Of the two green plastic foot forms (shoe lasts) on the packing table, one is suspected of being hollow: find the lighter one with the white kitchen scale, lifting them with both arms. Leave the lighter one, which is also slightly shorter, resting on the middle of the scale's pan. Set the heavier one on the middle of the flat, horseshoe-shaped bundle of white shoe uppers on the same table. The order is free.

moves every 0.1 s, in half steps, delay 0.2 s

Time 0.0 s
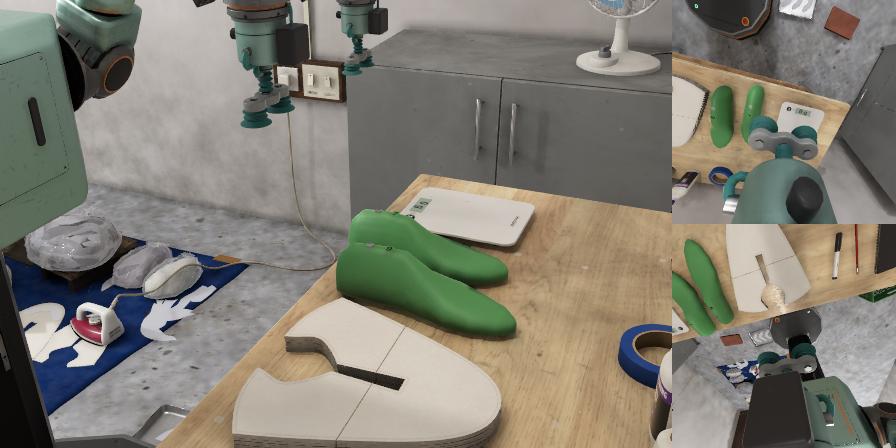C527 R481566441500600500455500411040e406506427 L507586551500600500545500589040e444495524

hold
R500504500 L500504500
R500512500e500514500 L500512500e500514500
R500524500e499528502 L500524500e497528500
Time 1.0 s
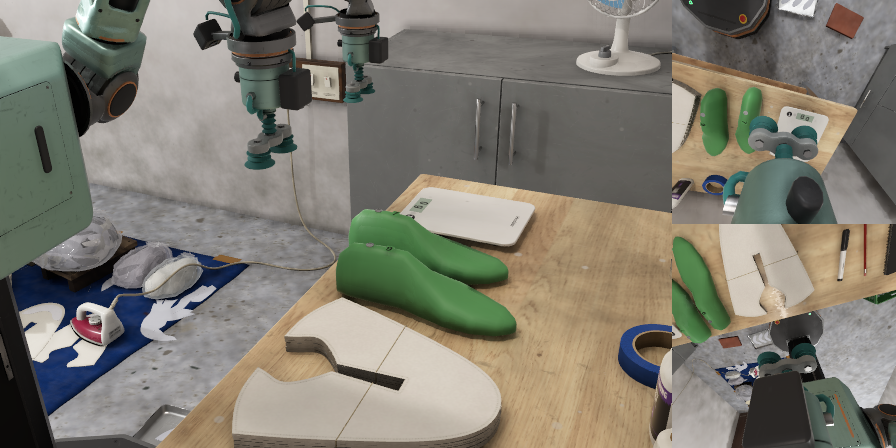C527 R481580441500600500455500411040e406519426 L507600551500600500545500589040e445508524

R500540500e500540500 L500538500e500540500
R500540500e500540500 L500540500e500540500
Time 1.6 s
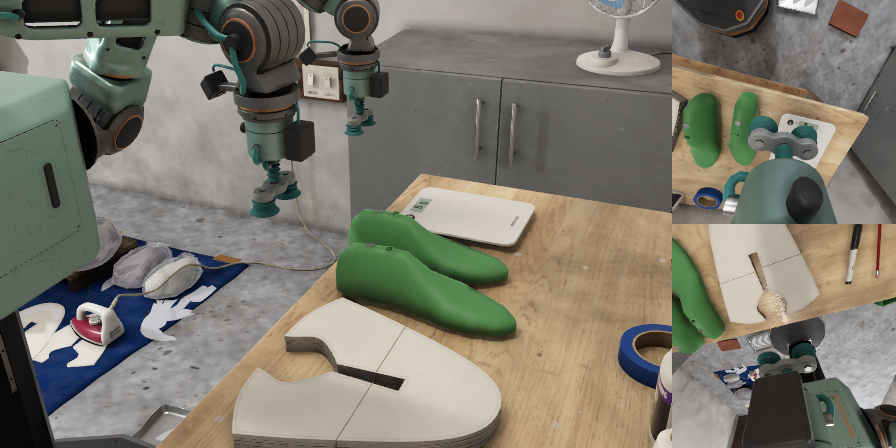C527 R481594441500600500455500411040e407532426 L507613551500600500545500589040e445522524

R500540500e500540500 L500540500e500540500
R500536500e499540502 L498536499e497538500
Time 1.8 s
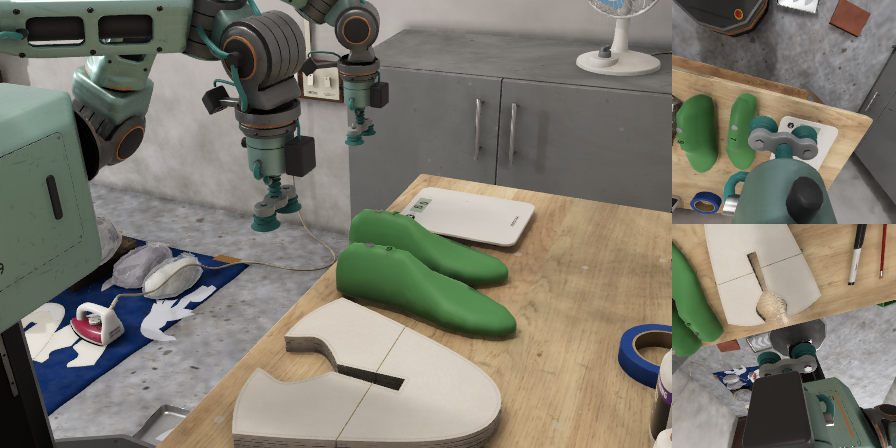C527 R481598441500600500455500411040e406537426 L507618551500600500545500589040e445526524

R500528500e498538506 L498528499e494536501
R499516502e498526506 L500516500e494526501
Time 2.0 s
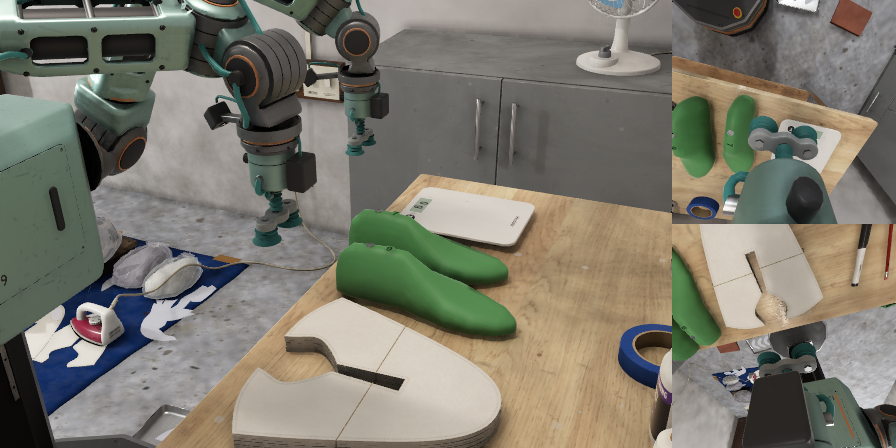C527 R481602441500600500455500411040e406541427 L507622551500600500545500589040e444531524

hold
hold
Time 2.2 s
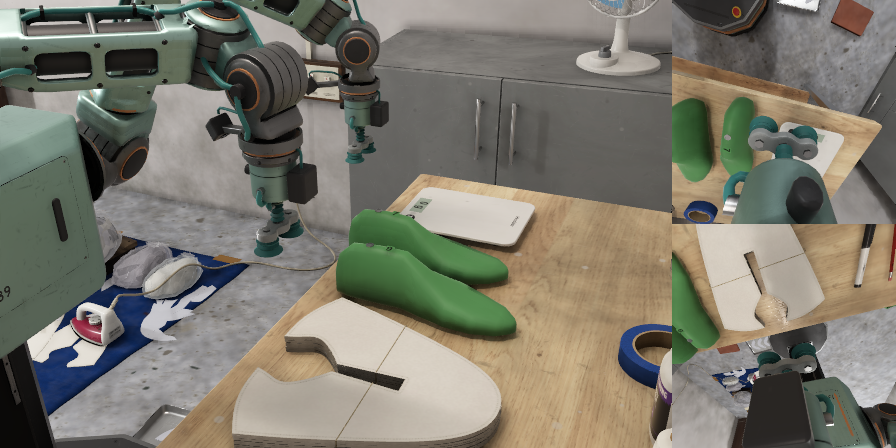C527 R481604441500600500455500411040e406544427 L507624551500600500545500589040e444534524

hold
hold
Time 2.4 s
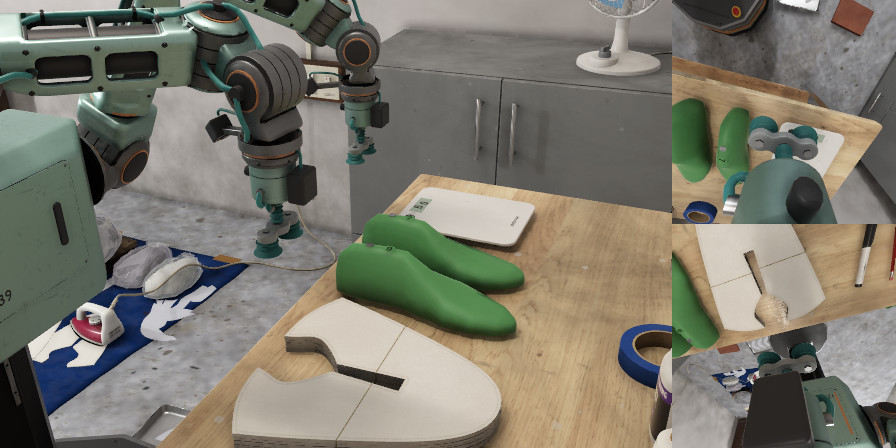C527 R481604441500600500455500411040e406544428 L507624551500600500545500589040e444534524

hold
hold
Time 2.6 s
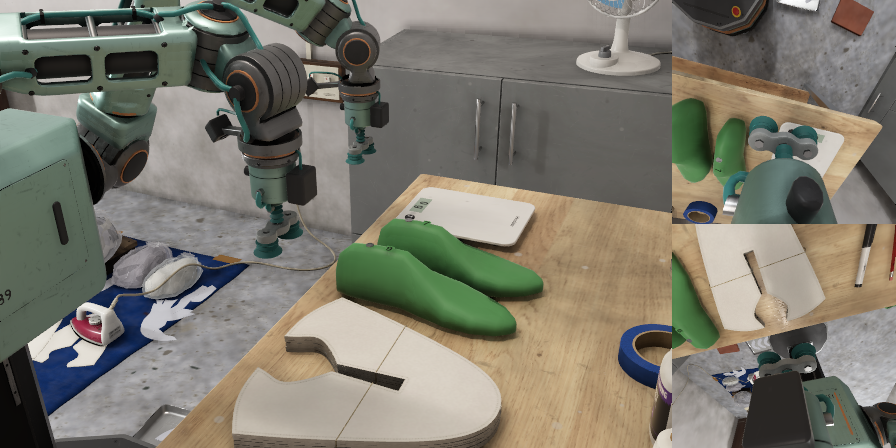C527 R481604441500600500455500411040e406544427 L507624551500600500545500589040e444534524

R504510514508502494500 L506502492498488509500
R507518529519504487500 L516504484495476519500
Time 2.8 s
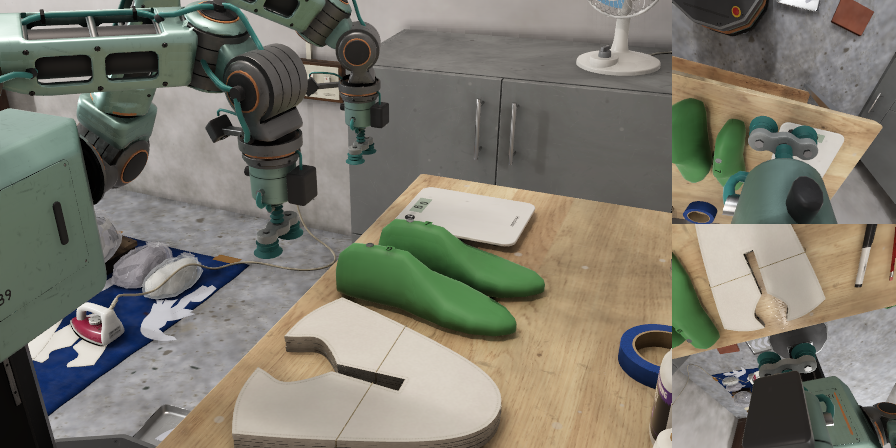C527 R481605442501600500455501411040e406544427 L507624551499600499544501590040e444534524

R512526541528506482500 L525506476490466528500
R516528550533508476500 L529508472489460532500
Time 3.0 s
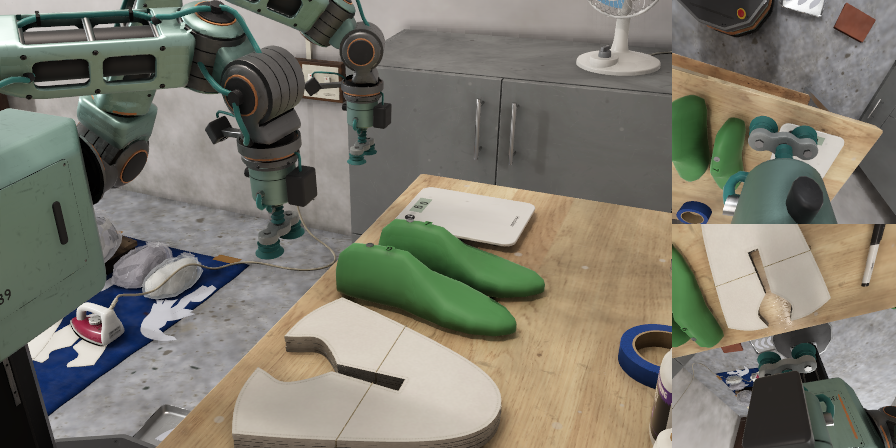C527 R482607446507599509453511412040e406545421 L510625549490599496533507594040e447535527

R516528552535508474500 L530508470487456534500
R515528554537508474500 L530506470487456534500
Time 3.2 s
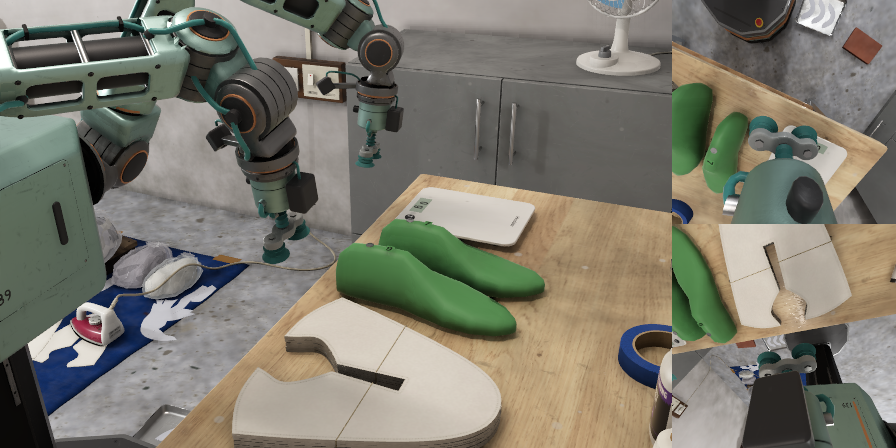C527 R483610450514597518452523415040e407549410 L512625547481598491521512597040e452537536

R514528556537508474500 L530506470487456534500
R512530554537508474500 L531506469488454537500
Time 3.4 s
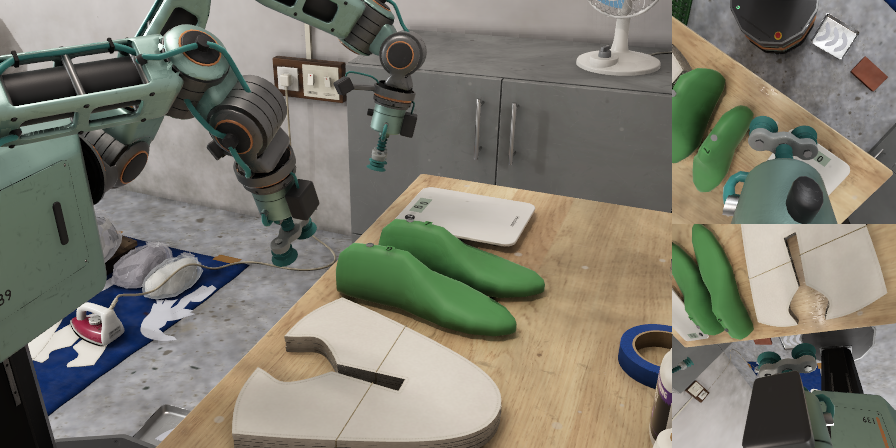C527 R485613456524592530453538420040e409554400 L516626543471594483502518598040e458541547

R512532554537508474500 L530506470488456537500
R513534553537508474500 L529508472487456534500
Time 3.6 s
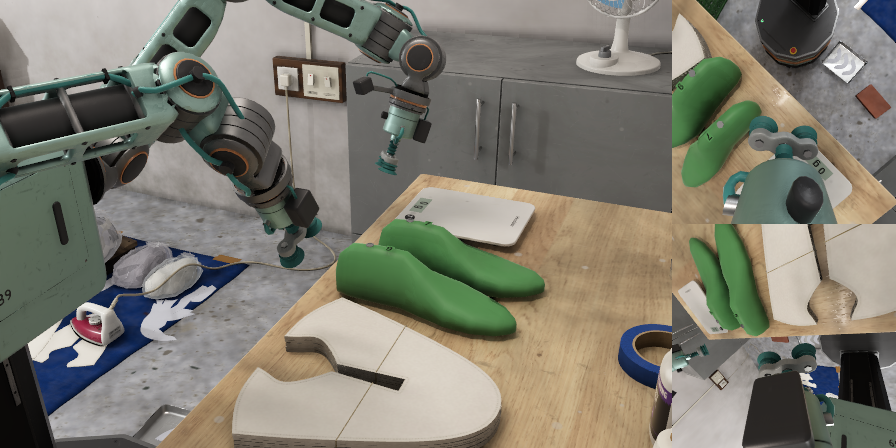C527 R487616462534585541455553428040e410560392 L519627540462588473482521596040e463548558

R512534551537508474500 L528510469487454534500
R513536553537508474500 L528512469487454534500
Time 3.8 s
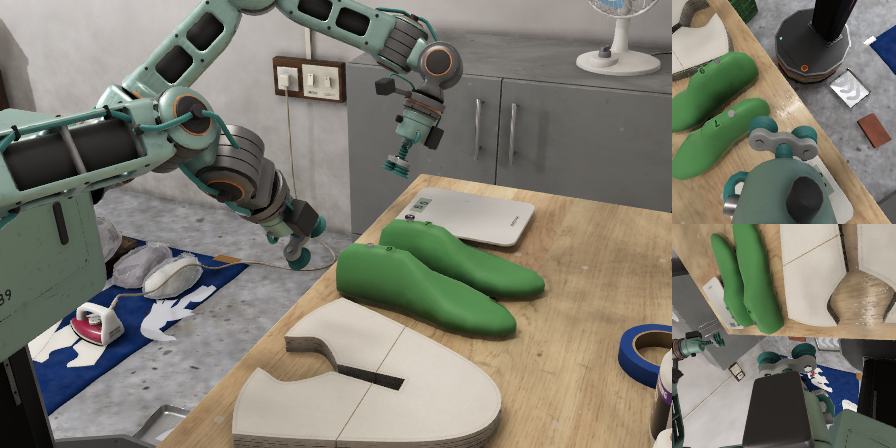C527 R488620468544574550459566438040e412567387 L523627537455581462463522590040e468556567

R514542556537508474500 L530516470487456534500
R514546556537508474500 L530520470487456534500
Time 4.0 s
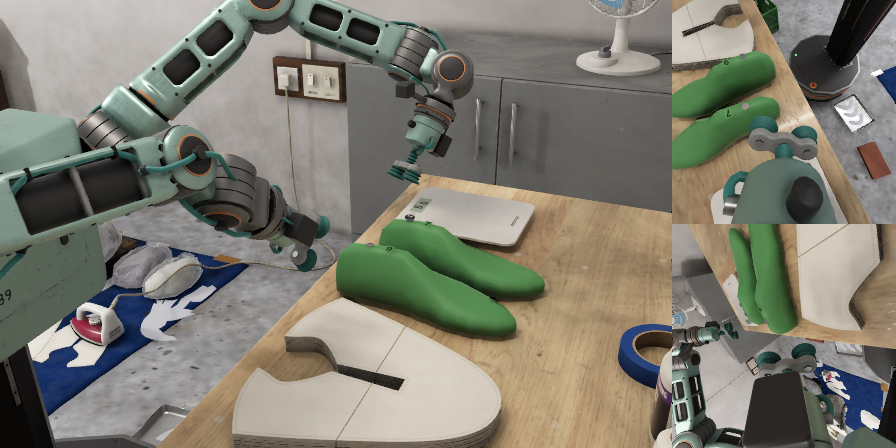C527 R490623473552562558464578449040e415575384 L526629533453573451445519581040e471565574

R515550554537508474500 L530524470487456534500
R513554553536508475500e533628498 L528528469489456532500
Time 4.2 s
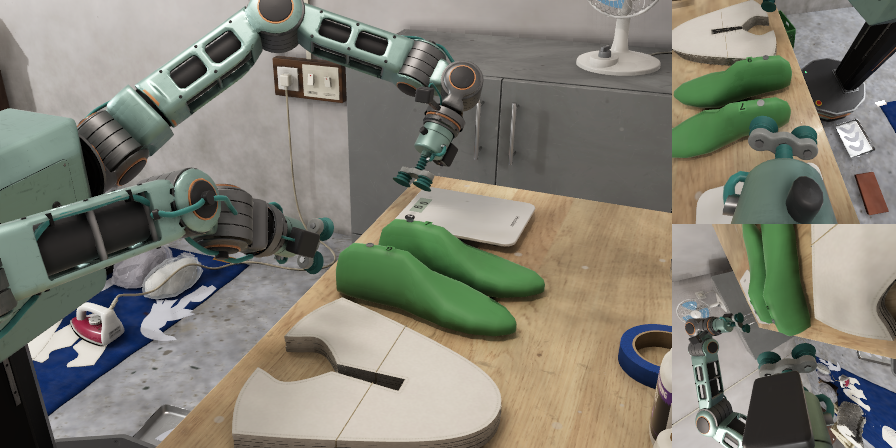C527 R491628479559548564471587461040e418585382 L529631530452564440430514570040e474574579

R510546545531506479500e525616505 L523526475491462526500
R506534534523504482500 L518522481492472519500
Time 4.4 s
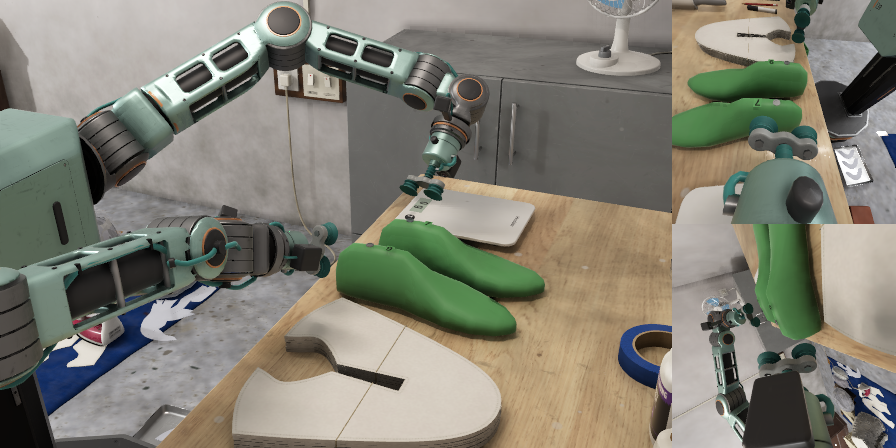C527 R493634485565534568478594474040e422598382 L533634527455555430418506557040e476582582

R502520517512504489500 L509512489494486511500
hold
